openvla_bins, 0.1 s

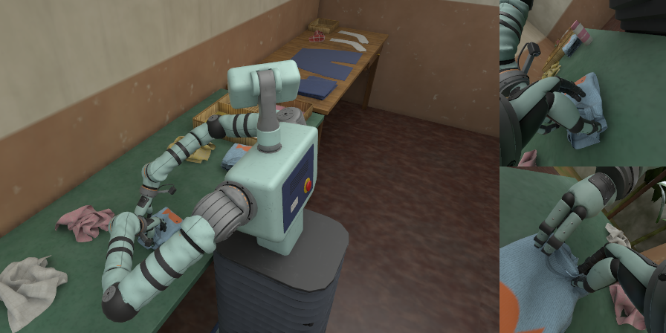R -384 214 1330, -2 80 60, -52 51 -69, 0, tips 12 26 105, 18 38 104, 3 38 105. L -326 248 1279, 5 72 69, -39 65 -65, 55, tips 13 -6 105, 18 -73 105, 3 -73 105. Base. Camera 1016, 2 -80 -60

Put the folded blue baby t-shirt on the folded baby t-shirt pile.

128 128 128 128 128 128 0 128 128 128 128 128 128 128 128 128 127 128 127 131 129 127 176 128 128 128 128 128 128 128 128 128 128 128 128
